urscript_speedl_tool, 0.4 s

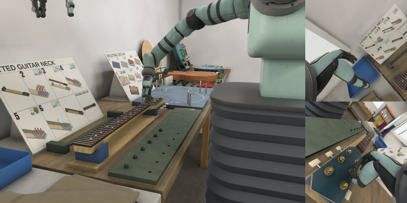R -23 278 1170, 0 100 0, -29 0 -96, 0, tips 15 29 89, 16 47 92, 5 37 58. L -226 -61 630, 0 100 0, 94 0 -34, 70, tips 12 2 105, 18 -80 105, 3 -81 105. Base. Camera 329, 0 24 97, 100 0 0

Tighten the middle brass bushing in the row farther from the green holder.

speedl(in_tool([-0.003, -0.002, 0.000, 0.01, 0.00, 0.66]), a=5) # right
rq_move(255) # right
set_thumb([0.001, 0.007, -0.005]) # right
set_index([0.000, -0.006, -0.005]) # right
set_middle([0.000, 0.000, 0.000]) # right
speedl(in_tool([0.000, 0.000, 0.000, 0.00, 0.00, 0.00]), a=5) # left
rq_move(34) # left
set_thumb([0.000, 0.000, 0.000]) # left
set_index([0.000, 0.000, 0.000]) # left
set_middle([0.000, 0.000, 0.000]) # left
set_base([0.000, 0.000, 0.000])
